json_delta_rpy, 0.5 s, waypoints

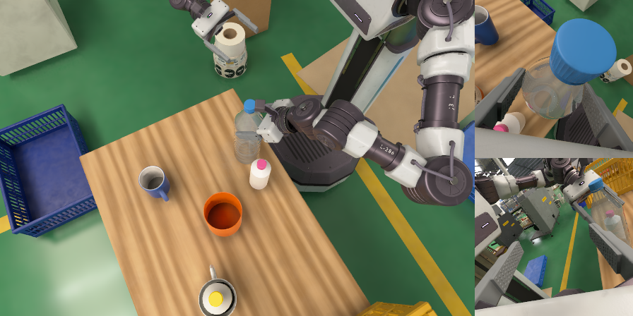R 411 -79 305, -31 95 -7, 91 27 -30, 104. L 486 110 217, 37 -61 -70, -85 -52 0, 84. Camera 719 476 996, -18 -34 -92, -88 47 0

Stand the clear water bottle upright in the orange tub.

{"right": {"position": {"x": -0.2, "y": 0.3, "z": 0.1}}, "left": {"position": {"x": 8.5, "y": 1.6, "z": 74.1}, "rotation": {"roll": -0.1, "pitch": 0.1, "yaw": 6.4}, "grip": 0.65}}
